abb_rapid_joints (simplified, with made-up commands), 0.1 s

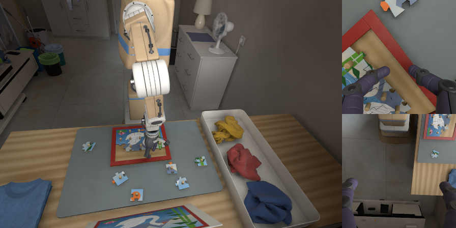R joints 164 -19 -132 72 7 83 147, 279 54 616, 0 0 -100, 0 100 0, 126, tips 0 -74 146, 0 74 147. L joints -25 87 -72 115 9 -28 -39, -13 473 74, 0 0 -100, 56 83 0, 28, tips 0 23 146, 0 -22 147. Torso joints 670. Base. Camera 59 970 805, -21 -71 -68, -98 19 10
T_ROB_R: MoveAbsJ [164.1,-19.5,-132.5,71.8,6.8,83.2,147.3], v10, fine, tool0;
T_ROB_R: g_MoveTo 126.1;
T_ROB_R: Set_thumb [0.0,-74.4,146.1];
T_ROB_R: Set_index [0.0,73.6,146.7];
T_ROB_L: MoveAbsJ [-25.4,86.7,-72.5,114.6,8.9,-27.5,-39.3], v10, fine, tool0;
T_ROB_L: g_MoveTo 28.1;
T_ROB_L: Set_thumb [0.0,22.7,146.0];
T_ROB_L: Set_index [0.0,-22.0,146.5];
Set_torso [669.8];
Set_base [0.0,0.0,0.0];

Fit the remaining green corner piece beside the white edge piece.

T_ROB_L: MoveAbsJ [-26.6,87.0,-73.7,113.5,11.4,-25.9,-49.8], v80, fine, tool0;
T_ROB_L: g_MoveTo 27.8;
T_ROB_L: Set_thumb [0.0,23.4,146.1];
T_ROB_L: Set_index [0.0,-21.8,146.4];
